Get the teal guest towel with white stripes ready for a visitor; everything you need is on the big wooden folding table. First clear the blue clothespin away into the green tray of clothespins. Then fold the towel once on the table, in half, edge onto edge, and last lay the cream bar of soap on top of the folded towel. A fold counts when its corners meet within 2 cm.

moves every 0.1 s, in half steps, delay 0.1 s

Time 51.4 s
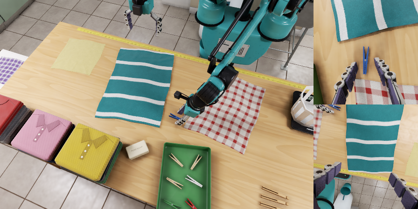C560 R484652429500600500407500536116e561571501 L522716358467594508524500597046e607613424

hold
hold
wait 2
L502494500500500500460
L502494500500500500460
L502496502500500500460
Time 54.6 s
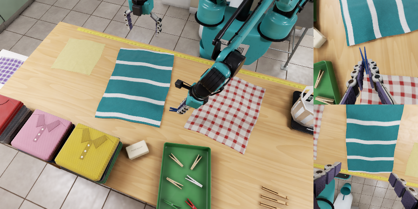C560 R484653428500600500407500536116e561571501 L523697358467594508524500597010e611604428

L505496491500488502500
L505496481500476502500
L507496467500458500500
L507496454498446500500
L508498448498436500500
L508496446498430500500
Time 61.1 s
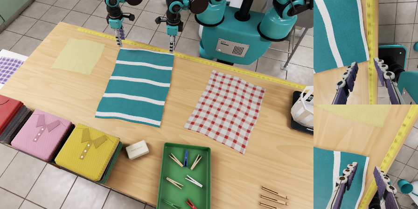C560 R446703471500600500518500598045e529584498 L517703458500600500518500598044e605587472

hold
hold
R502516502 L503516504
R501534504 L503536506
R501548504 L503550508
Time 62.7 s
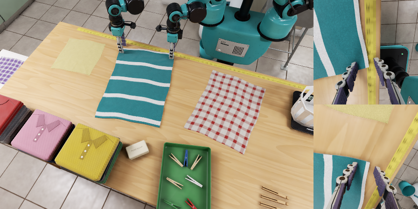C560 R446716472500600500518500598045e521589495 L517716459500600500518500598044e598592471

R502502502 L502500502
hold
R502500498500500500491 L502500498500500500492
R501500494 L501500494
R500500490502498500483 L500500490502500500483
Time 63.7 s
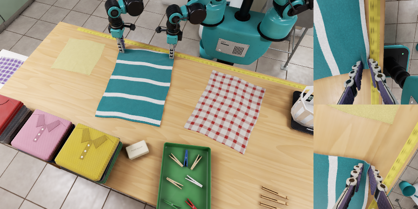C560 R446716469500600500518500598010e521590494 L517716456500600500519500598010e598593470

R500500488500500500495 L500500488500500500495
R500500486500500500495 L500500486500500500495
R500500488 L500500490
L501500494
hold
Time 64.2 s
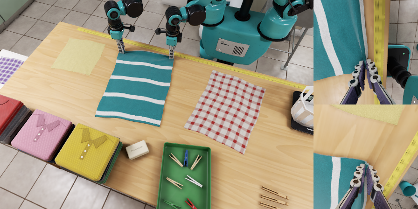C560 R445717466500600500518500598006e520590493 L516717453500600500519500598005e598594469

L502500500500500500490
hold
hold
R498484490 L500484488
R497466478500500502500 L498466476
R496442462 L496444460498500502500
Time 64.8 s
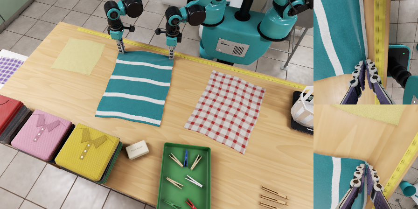C560 R445716466500600500518500598006e520590493 L516716453500600500519500598004e598594469

R496424450499500504500 L495426452
R493416442 L493418444499500504500
R492416436 L490416437
R489420431496500503500 L489420431
R488422425497500505500 L488422423498500502500
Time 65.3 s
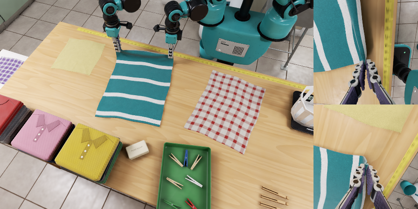C560 R443701455499600500518500598006e527586491 L514701442499600500519500598004e604589466

R487424419497500505500 L487424419497500505500
R486424413497500505500 L487424415
R486428411495500505500 L486428411497500505500
R486432409495500505500 L485432407497500505500
R486436409495500505500 L485436407
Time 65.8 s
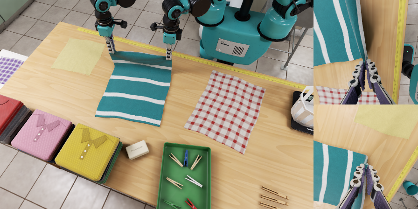C560 R440685437497600498518502598006e529586487 L511685424497600499519501598004e607588461

R486438413497500505500 L486440413497500505500
R489448427497500505500 L489450429
R494462446 L492462449496500503500
R497476470 L497476470
hold
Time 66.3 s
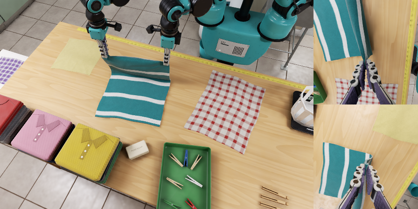C560 R437674419494600496518505598006e528589481 L507674406495600498519503598004e605591455

hold
hold
hold
hold
hold
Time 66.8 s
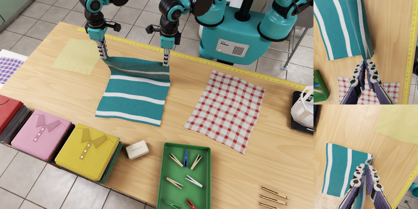C560 R437672417494600496518505598006e528590480 L507672404495600497519504598004e605591454

hold
hold
hold
hold
hold
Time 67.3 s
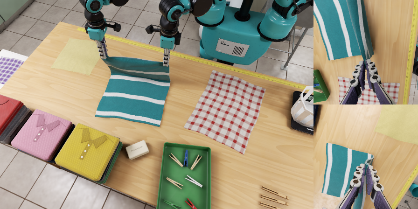C560 R437672417494600496518505598006e528590480 L507673404495600497519504598004e605591454

hold
hold
hold
hold
hold
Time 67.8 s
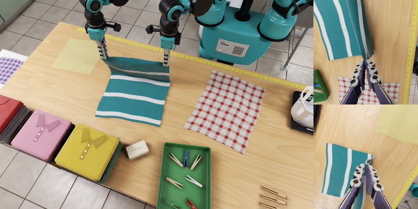C560 R437672417494600496518505598006e528590480 L507673404495600497519504598004e605591454

hold
hold
hold
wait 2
R500506486498500502500 L500506486498500502500
R495516468496498503500 L497516466
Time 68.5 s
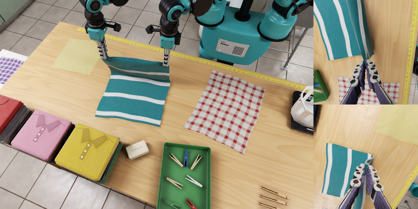C560 R436673417493600496518506598006e528590480 L507673404494600497519504598004e605592454

R491532441497498505500 L491532441497500505500
R486542421495500505500 L488544421497500505500
R484550409495500505500 L484552409495500505500
R484552407493500507500 L485554405495500505500
R484554407491500507500 L485554407495500505500
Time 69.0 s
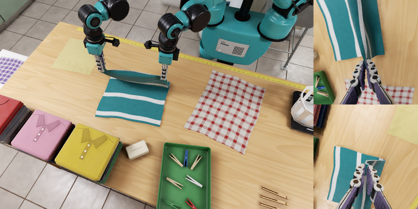C560 R433682402491599493517509598006e523597473 L504682389492600495518506598004e601598448

R484556409491500507500 L486556409493500507500
R485558417493500507500 L487558417
R486558423493500505500 L488560423495500505500
R490560433493500505500 L490562433495500505500
R490562439 L490564439
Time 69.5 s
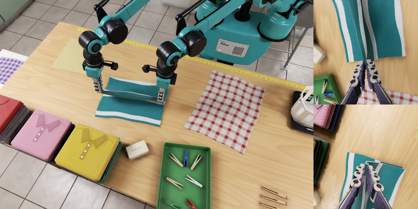C560 R429695383487598488517514598006e517612462 L500695370488599492518510598004e595612437

R494564446495500505500 L494564446494500503500
R495564452495500505500 L495564452494500503500
R496554460 L496554460
R497542468496500503510 L497542468496500503510
R498526474498500502505 L498528474498500502507
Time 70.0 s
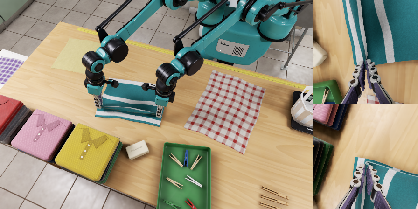C560 R427710371484598485516518597006e514628454 L498711358486599489518513598004e591629430

R499514478498500502524 L499516478498500502526
R499504478 L499506478
R499496478 L499498478
hold
R501494494
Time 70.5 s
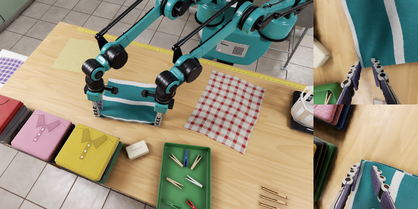C560 R426713366483597484516518597030e513637451 L497713353486598489518513597030e590637427

hold
L504494501
hold
hold
hold
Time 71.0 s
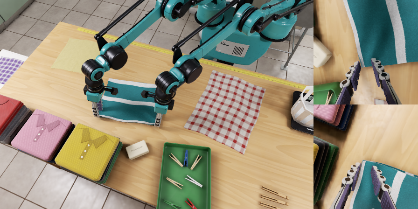C560 R426713366483597484516519597030e513637451 L497713353485598489518514597030e590637427

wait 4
R505494503
hold
hold
hold
R505478505 L505478505
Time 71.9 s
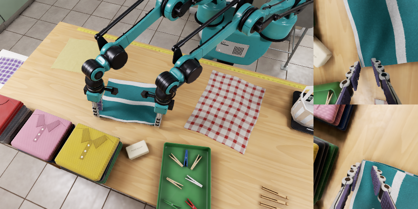C560 R426712366483597484516519597030e513637452 L497713353485598489518514597030e590637427

R511460508 L509458507
R522436509500498500500 L522434509
R535424503500496502500 L538422508500500500500
R559426487503488508500 L567422504502500498500
R582434469508480513500 L593428502503500495500
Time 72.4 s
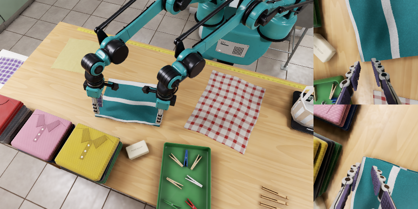C560 R430702366483597484515519597030e517624453 L501702354486598489518514597030e594623429

R600446454511472519500 L615434496505500493500
R606454443511470521528 L623438495505498493500
R605464435510468523500 L625440497507498493500
R600476428510466525540 L627440496507500493500
R594488414508464527540 L627440496505500493500
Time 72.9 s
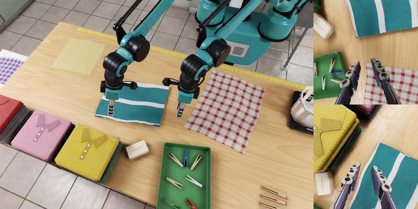C560 R451692355472595486491512599046e531612450 L526689353490599492518509598030e609602432

R588500405508464525528 L627442496505500493500
R580508401506468523500 L627442494505500491500
R570514402503474520500 L627440494505500491500
R562518405500478516500 L627440494505500491500
R555518412500480514500 L627440496505500493500
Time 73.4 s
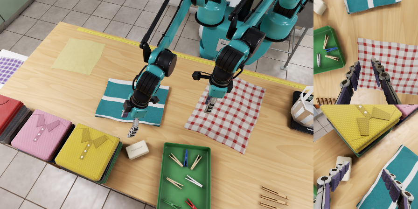C560 R467693336460590483468503595085e539617442 L551677352494600496518505598030e621591436

R543514428500484512500 L623444497507500493500
R532510448499488508500 L613448497505498493500
R518504473 L589458498
R509500491498498502500 L563468500503500495500
L535482501
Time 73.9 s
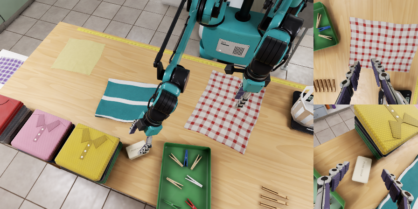C560 R476697321455587479458500591085e543630434 L576666350498600499518501598030e633583441

hold
L506496501
hold
hold
hold
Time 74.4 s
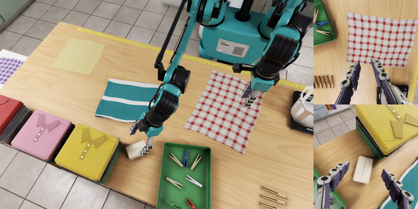C560 R476697321455587479458500591085e544630434 L580664350500600500518500598030e634582442

hold
R500496502 L498498502
R498496502
hold
hold
hold
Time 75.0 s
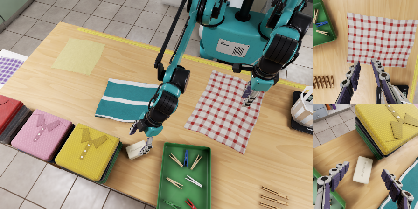C560 R476697321455587479458500591086e543630434 L580664350500600500518500598030e634582442

R504512501
R507528503
R507546503
R507552503
R505554503
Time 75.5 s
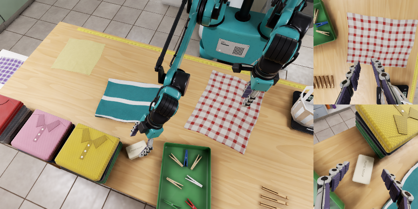C560 R477704321455586479458500591085e544632433 L580664350500600500518500598030e634582442

R505550503
R503544504
R502536502
R503530504502500500460
R502528502506498499460
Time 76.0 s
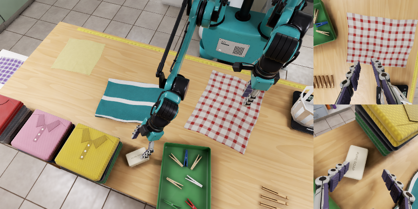C560 R477711321454586476458503591089e543634433 L581664351500600500518500598030e634582441

R502526502510498500460
R495530507512498500467 L497500496
R492528503
hold
hold
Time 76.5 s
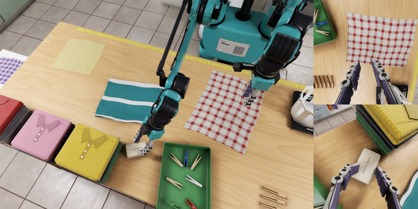C560 R478711321456586475458504590053e543632433 L581664351500600500518500598030e634583441

hold
R494528499
R494516499
R496498499
R496474499
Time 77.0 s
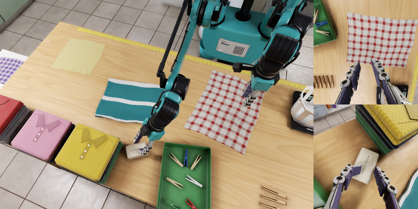C560 R477711321455586478458501591045e543634433 L580664350500600500518500598030e634583441

R498448500
R501424504
R503428506
hold
R500484502
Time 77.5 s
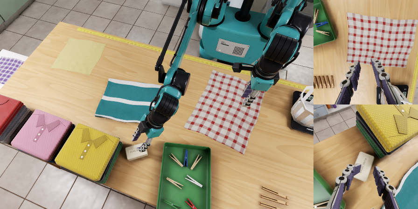C560 R477700321455587479457500590043e544630434 L580664351500600500518500598030e634582442

hold
hold
hold
R503496504500500500540
R502496502500500500540
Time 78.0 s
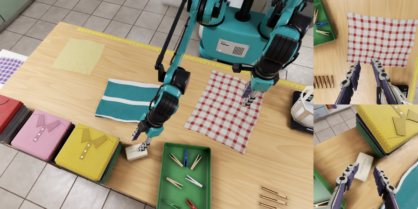C560 R477700321455587479457500590044e544629434 L580664350500600500518500598030e634582442

R500496502500500500540
R500496502500500500530
hold
hold
R502504500
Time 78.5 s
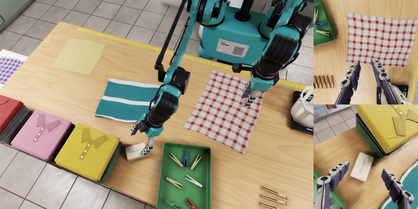C560 R477700321455587479457500590086e544630434 L580664350500600500518500598030e634582442

R501522494
R501540492
R501552492
R501556494
R502552498
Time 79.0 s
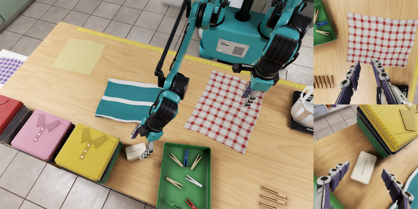C560 R477707319455587479457500590086e543635432 L580664350500600500518500598030e634582442

R502540502
R500524502
hold
hold
R503496504500500502460
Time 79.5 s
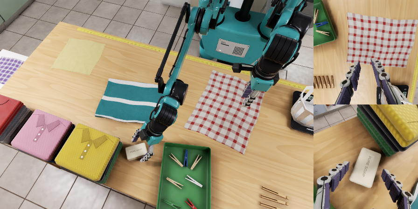C560 R476715319455587479457500590086e543641431 L580664350500600500518500598030e634582442

R503496504500500502460
R503496504500500500460
R500496502500500500460
R500496502498500500475
hold
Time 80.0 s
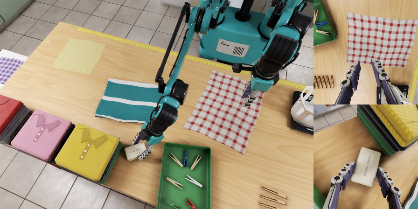C560 R476714319455587479457500590058e543640431 L580664350500600500518500598030e634582442

hold
hold
R502492502
R502478502
R502460502
R501442504
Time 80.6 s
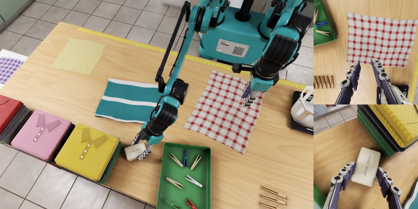C560 R476712319455587478457500590057e543638432 L580664350500600500518500598030e634582442

R503430504
R503422504
R502424502
R502436502
R500454502
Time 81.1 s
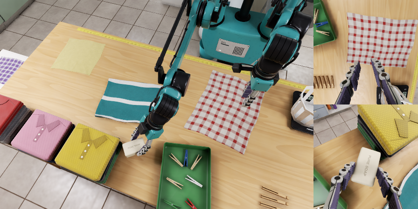C560 R477699319455587478457500590057e543634433 L580664350500600500518500598030e634582442

R501474504
hold
R503494504
hold
hold
hold
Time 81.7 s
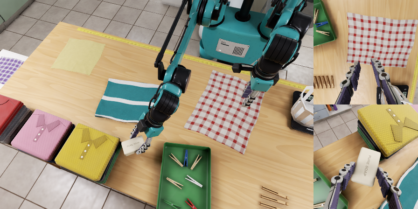C560 R477695319455586478457500590057e544632433 L580664350500600500518500598030e634582442

R497494523500506500500
R495492545500514500500
R489490583500524500500
R485488612500532500500
R481490637502542500500
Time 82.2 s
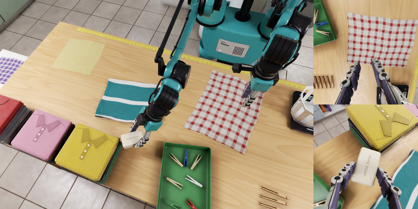C560 R475694328453586482466501594057e544623437 L580664350500600501518500598030e634582442

R479494649502548500500
R477502653502550500500
R479510649502548500500
R479522639502542500500
R483534626502534500500
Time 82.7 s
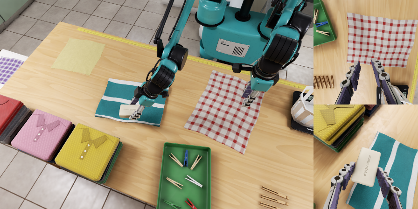C560 R470695359450586499499501600057e545604449 L580664350500600501518500598030e634582441

R485542614502528500500
R487546597502522500500
R491546572502516498500
R495544545502510498500
R497542523
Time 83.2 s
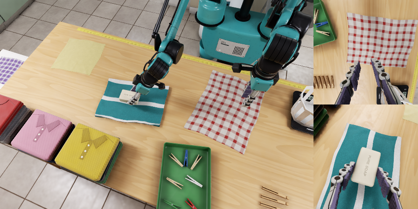C560 R467705381451587508517501599057e542599455 L580664350500600500518500598030e634582441

R500538510502502500521
R501524506
hold
hold
hold
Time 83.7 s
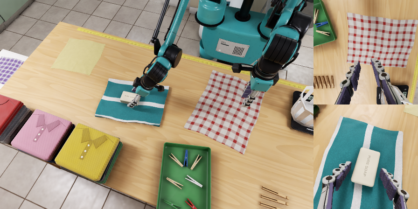C560 R467712383451587510519500598078e540602453 L580664350500600500518500598030e634582441

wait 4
R502496500
R504496499
hold
hold
hold
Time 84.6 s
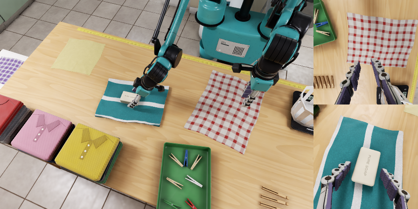C560 R467712383451587510519500598078e541602453 L580664350500600500518500598030e634582441

R502478502
R502458502
R505434503
R507420509
R522414527
R537418545
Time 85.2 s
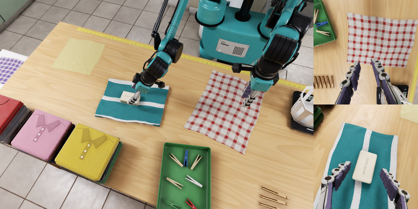C560 R467703383451587510519500598078e543597456 L580664350500600500518500598030e634582441

R555424566
R565428579
R572430588
R573432590
R573432590500502500500
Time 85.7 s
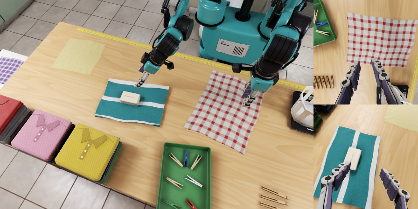C560 R478686397451587509518500598078e553582472 L580664350500600500518500598030e634582441

R573434590
R570438586
R565442579
R550454563
R535466545
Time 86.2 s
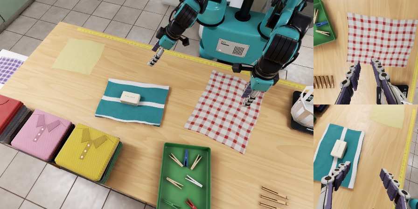C560 R495672417451587509519501598078e567571499 L580664350500600500518500598030e634582441

R520480525
hold
hold
hold
hold
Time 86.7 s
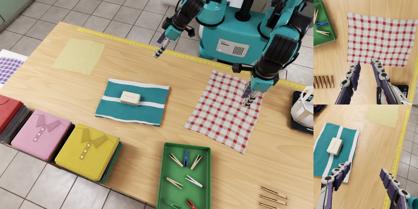C560 R499669421451587509519500598078e569570503 L580664350500600500518500598030e634582441

hold
hold
hold
hold
hold
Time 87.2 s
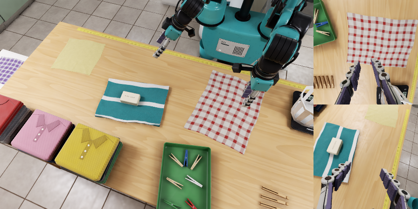C560 R499669421451587510519500598078e569570503 L580664350500600500518500598030e634582441

hold
hold
hold
hold
hold
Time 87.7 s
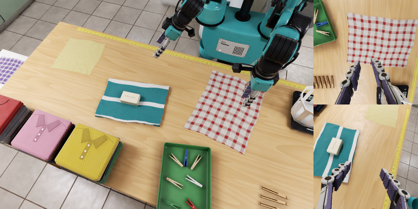C560 R499669421451587510519500598078e569570503 L580664350500600500518500598030e634582441

done
